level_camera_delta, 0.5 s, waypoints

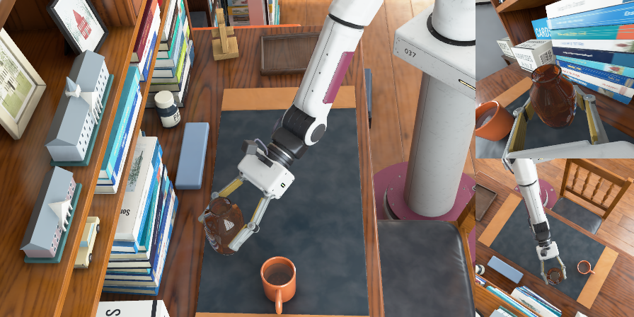R -145 1071 724, -67 42 -62, -68 0 73, 81. Camera 1143, -8 76 65, 99 10 0

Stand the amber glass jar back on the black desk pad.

R500501500500500500520
